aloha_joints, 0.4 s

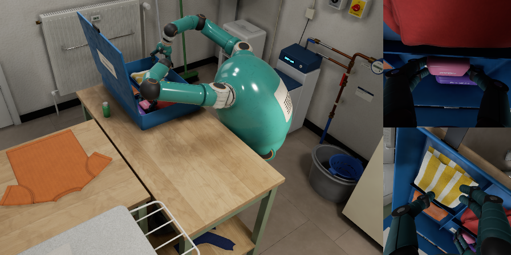R joints 132 51 -69 104 90 -96 -98, 531 -38 932, 31 0 -95, -95 0 -31, 47, tips 0 -33 146, 12 31 147, -12 31 147. L joints 130 72 -88 128 -99 102 -132, 480 236 842, 28 41 -87, -83 57 0, 69, tips 0 45 145, 12 -41 147, -12 -42 147. Torso joints 304. Base. Camera -235 1530 1925, 25 -72 -64, -93 -36 4
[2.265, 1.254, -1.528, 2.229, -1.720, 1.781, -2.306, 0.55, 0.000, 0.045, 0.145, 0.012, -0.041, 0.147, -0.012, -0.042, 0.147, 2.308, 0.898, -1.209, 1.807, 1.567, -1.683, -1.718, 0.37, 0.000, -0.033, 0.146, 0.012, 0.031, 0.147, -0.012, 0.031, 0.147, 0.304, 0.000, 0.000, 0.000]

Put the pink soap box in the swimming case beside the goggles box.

[2.255, 1.248, -1.531, 2.231, -1.729, 1.777, -2.297, 0.43, 0.000, 0.025, 0.143, 0.012, -0.027, 0.145, -0.012, -0.027, 0.145, 2.308, 0.899, -1.209, 1.807, 1.567, -1.683, -1.718, 0.37, 0.000, -0.033, 0.146, 0.012, 0.031, 0.147, -0.012, 0.031, 0.147, 0.304, 0.000, 0.000, 0.000]
